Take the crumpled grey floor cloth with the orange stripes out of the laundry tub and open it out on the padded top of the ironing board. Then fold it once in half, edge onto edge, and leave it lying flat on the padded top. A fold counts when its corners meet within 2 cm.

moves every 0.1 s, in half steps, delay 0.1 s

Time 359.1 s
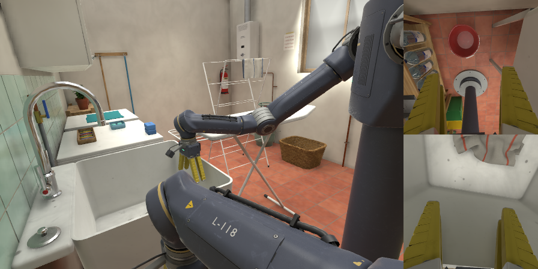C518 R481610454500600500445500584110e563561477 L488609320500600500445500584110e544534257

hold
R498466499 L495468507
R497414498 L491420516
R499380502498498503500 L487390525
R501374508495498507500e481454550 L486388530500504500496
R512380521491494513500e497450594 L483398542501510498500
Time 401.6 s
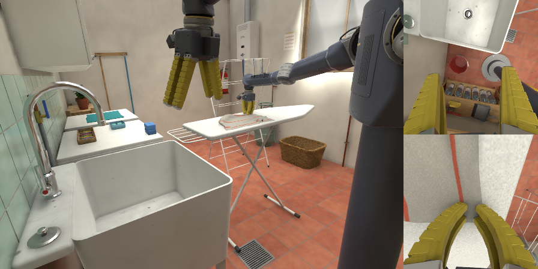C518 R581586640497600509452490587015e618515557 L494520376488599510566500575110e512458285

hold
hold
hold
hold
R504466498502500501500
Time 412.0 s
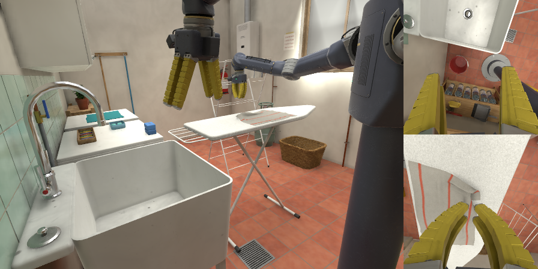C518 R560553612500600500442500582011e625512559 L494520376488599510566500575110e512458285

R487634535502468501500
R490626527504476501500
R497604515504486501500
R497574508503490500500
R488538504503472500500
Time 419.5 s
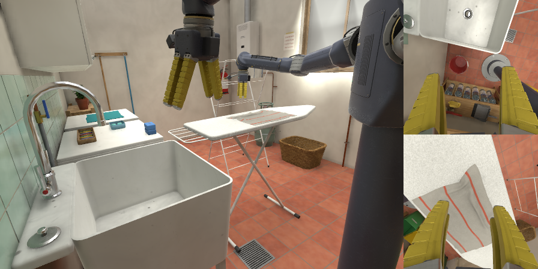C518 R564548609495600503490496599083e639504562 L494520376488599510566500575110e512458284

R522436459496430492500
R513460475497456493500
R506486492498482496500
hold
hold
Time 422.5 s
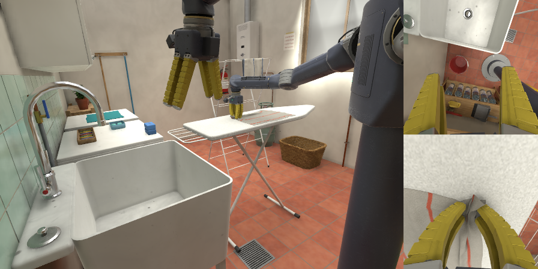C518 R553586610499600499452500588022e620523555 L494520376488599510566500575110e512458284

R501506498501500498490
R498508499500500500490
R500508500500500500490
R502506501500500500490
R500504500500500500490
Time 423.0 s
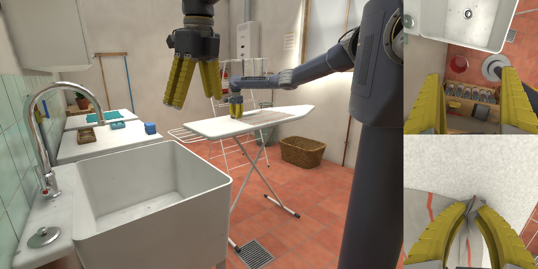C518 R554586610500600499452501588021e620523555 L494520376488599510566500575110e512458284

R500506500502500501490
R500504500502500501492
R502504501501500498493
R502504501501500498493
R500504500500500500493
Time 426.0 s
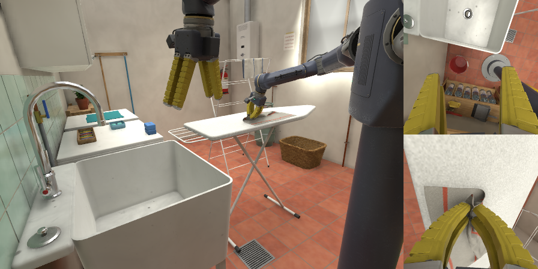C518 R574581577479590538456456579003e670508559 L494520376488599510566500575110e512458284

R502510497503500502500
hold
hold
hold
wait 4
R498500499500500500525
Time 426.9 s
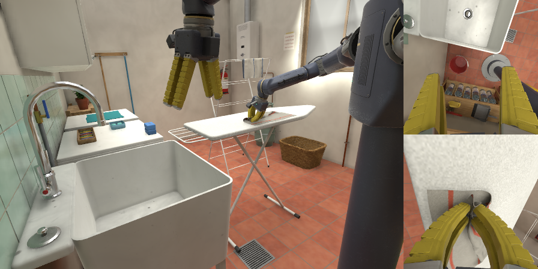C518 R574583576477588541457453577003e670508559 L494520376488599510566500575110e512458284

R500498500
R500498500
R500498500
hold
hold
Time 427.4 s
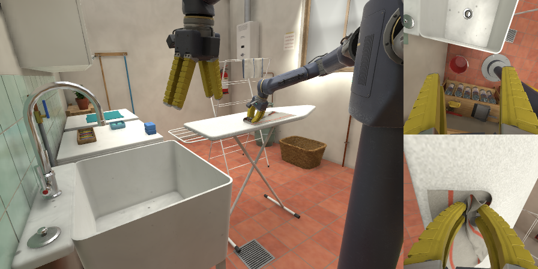C518 R574583576477588541457453577028e670508559 L494520376488599510566500575110e512458284

R502498497
R506478492
R509452484
R512428484
R515420493498498499505
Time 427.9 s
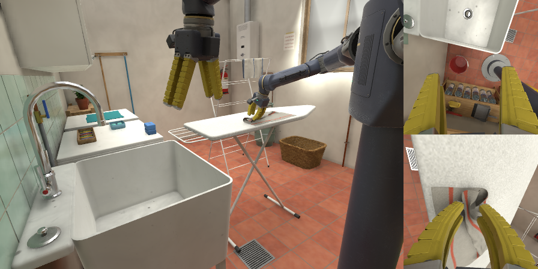C518 R576573574477588541457453577030e673502559 L494520376488599510566500575110e512458284

R530428524493496495500
R548440556487496491514
R564450580484494488500
R569456589481492489519
R573460591481492489500
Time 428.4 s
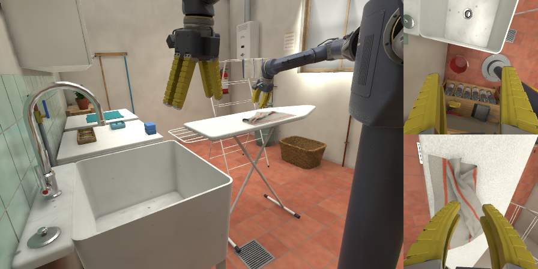C518 R589558588483594530450466580053e683484557 L494520376488599510566500575110e512458284

R571460590482492487507
R571460590482492487500e507496497
R570460592482492487508
R570462592482492487500
R573462591483492486508
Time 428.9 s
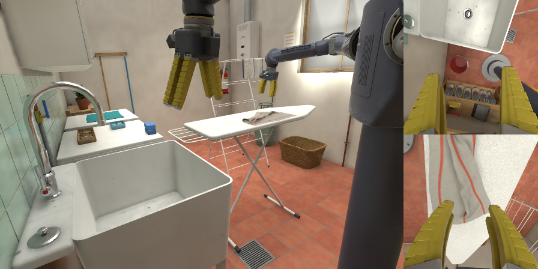C518 R608547613491599511441486580070e683483556 L494520376488599510566500575110e512458284

R571464587483492486500
R564468582485492487500
R541482553491494489500
R516496519
R503500502
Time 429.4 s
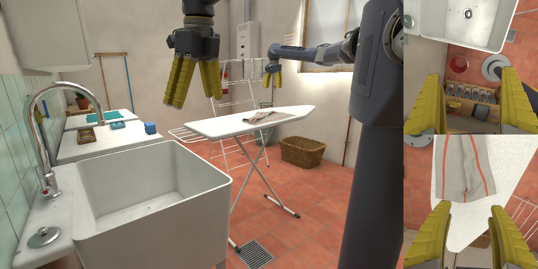C518 R621540629498600499436500577078e671495560 L494520376488599510566500575110e512458284

hold
hold
R500500500
R492514504500496500500
R473552517500482500500
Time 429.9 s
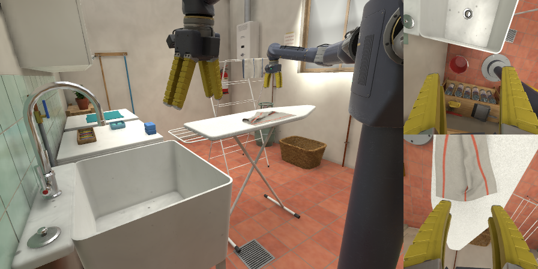C518 R621541630500600500435500576078e670496560 L494520376488599510566500575110e512458285

R453586528503470500500
R445598532504464498500
R445594532506464499500
R445596532504464501500
R452596530503468500500
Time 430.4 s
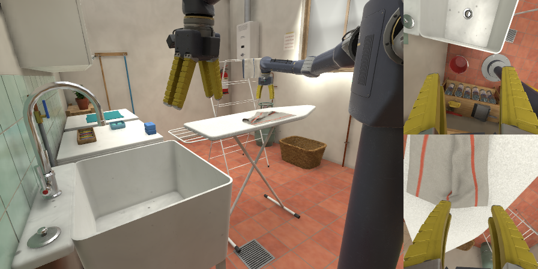C518 R608565638500600501415499553078e649511561 L494520376488599510566500575110e512458285

R466592520501478498500
R478586514501488498500
R490572507501494498500
R495552504501496498476
R500528503
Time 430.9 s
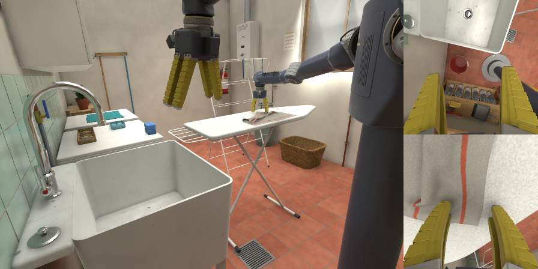C518 R602586640500600499409500542078e629515559 L494520376488599510566500575110e512458285

R503510502501500498460
R510510500502502501460
R519510494502502501460
R524512490500500500460
R523514492500500500490 L499500502
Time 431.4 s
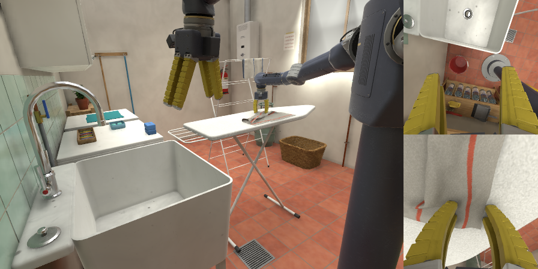C518 R606586639501600500409501542043e636518559 L494520376488599511566500575110e512458284

R524514490502500501490
R524514490502500501490
R517512493500500500490
R511510495498500499490
R507508497498498499490
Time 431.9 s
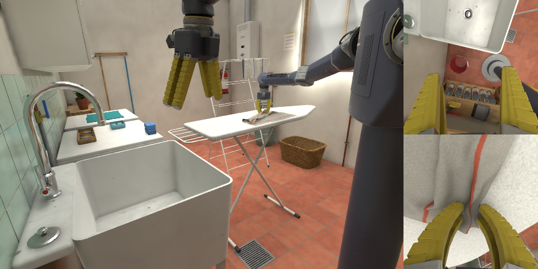C518 R609586637500600500409500543025e645520559 L494520376488599510566500575110e512458284

R503506500498498499490 L500500500
R502504501501500498490
R500504500500500500491
R500504500500500500492
R500502500500500500494
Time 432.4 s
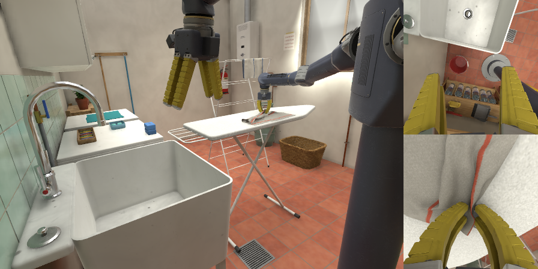C518 R610587637501600500409501542008e645520559 L494520376488599510566500575110e512458284

hold
hold
hold
hold
R500490500502500501490
R501478498
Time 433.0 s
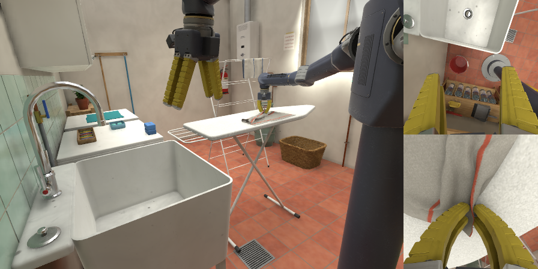C518 R610586637501600500409501542004e646520559 L494520376488599510566500575110e512458284

R508470496500502500500
R509468494498506499500
R514462490500510500500
R520456485500514503500
R530452479502520504500
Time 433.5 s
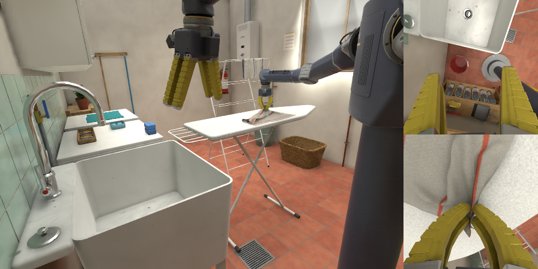C518 R612578635501600501412500547002e656515560 L494520376488599510566500575110e512458284

R533450477504524505500e589434499
R539446473507526507500e601394496
R542444469510528510500
R543458467511528513500e581346479
R543476467512528514500e560358474
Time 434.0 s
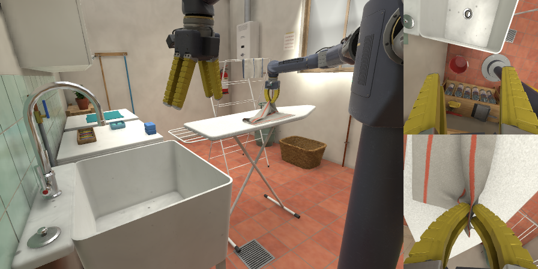C518 R622564628496599510425491565002e681486558 L494520376488599511566500575110e512458284

R548502468513528516500
R548526468514528518500
R543544474517524517500
R536552477517518517500
R532554479518514516500
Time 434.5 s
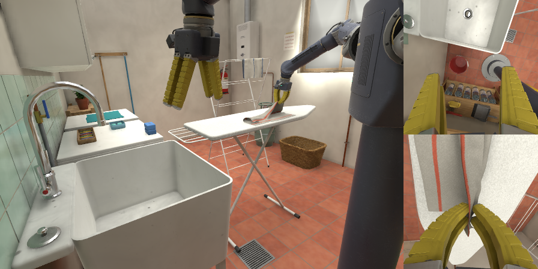C518 R633569620486596526445471578002e690465551 L494520376488599510566500575110e512458284

R527554483518510513500
R519550487516504512500
R513546489515502510500e509518501
R509532491510500507500
R502514497
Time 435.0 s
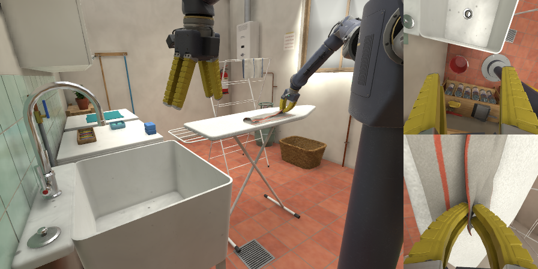C518 R639583616478589540454454576002e691466551 L494520376488599510566500575110e512458284

hold
hold
hold
hold
R500498500500500500526
R500496500
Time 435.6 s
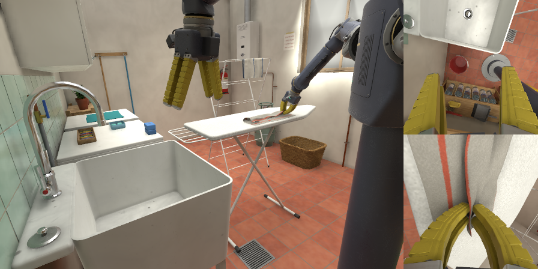C518 R639583616477588541454453575002e691466551 L494520376488599510566500575110e512458284

hold
hold
hold
R501494498
R506474492
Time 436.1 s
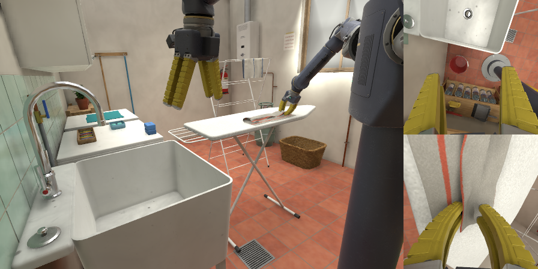C518 R639583616477588541454453575029e691466551 L494520376488599510566500575110e512458284

R509446484
R507418483497500498500
R502408487493500495484e495420472
R489422495487502494500e501452481
R478442499481502492500e507490493
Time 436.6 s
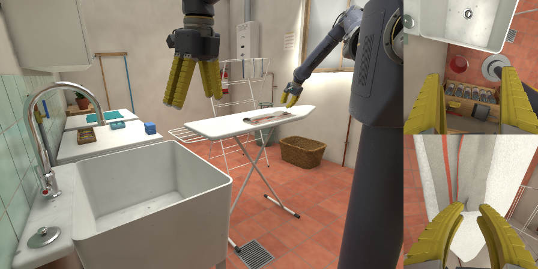C518 R640565613480590539453456577029e692449545 L494520376488599510566500575110e512458284

R474452501477500488500e502506501
R474452501477500488500
R473448503475502487484
R468442504472502485500
R463436503467502481500
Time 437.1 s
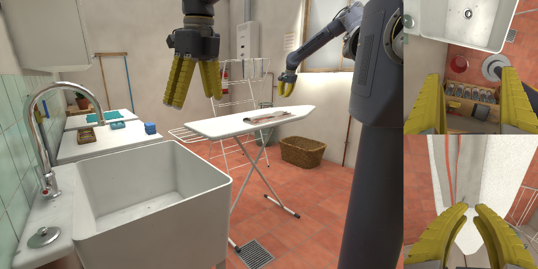C518 R633551613490598519451479585004e688451547 L494520376488599510566500575110e512458284

R463434503467502481500
R476458503477502488500
hold
hold
hold
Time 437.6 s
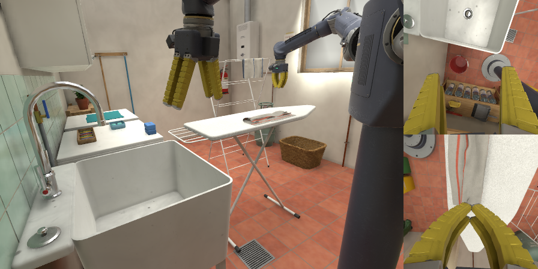C518 R627540614500600500451500587000e680454551 L494520376488599510566500575110e512458284

hold
hold
R514552518
R527604534
R534632539
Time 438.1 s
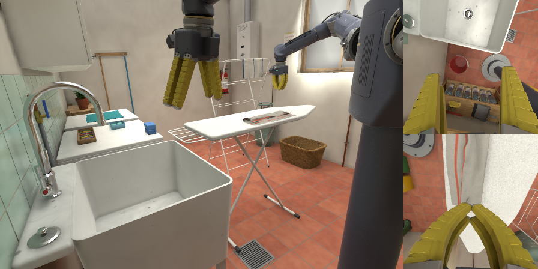C518 R630550617501600499451501587000e680462554 L494520376488599510566500575110e512458284

R532626538
R527626531
R522626528
R513606516
R504574505503500500514
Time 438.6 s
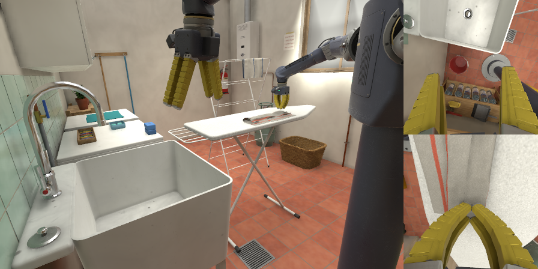C518 R637582625500600499451501587000e679490558 L494520376488599510566500575110e512458284

R499538502
hold
hold
hold
R501506498
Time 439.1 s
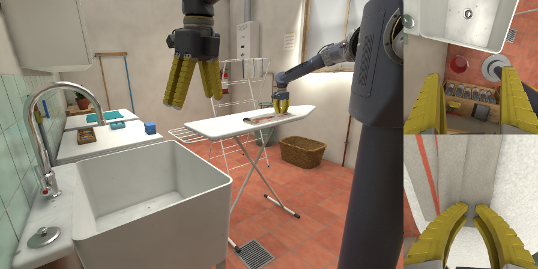C518 R636586625500600500451500587014e679494558 L494520376488599510566500575110e512458284

R501506498500500500512
R503506495
R505506489500500500518
R508506486
R509504487500500500519
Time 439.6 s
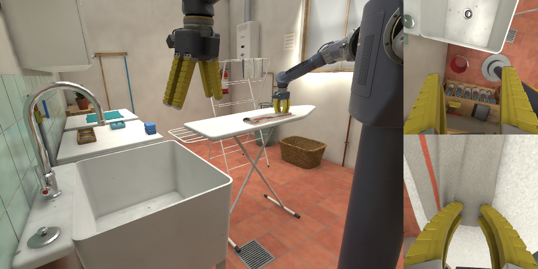C518 R637586623500600501451500587041e680489558 L494520376488599510566500575110e512458284

R508506489
R508506486499500502519
R508506486
R509506487498500499520
R506508487
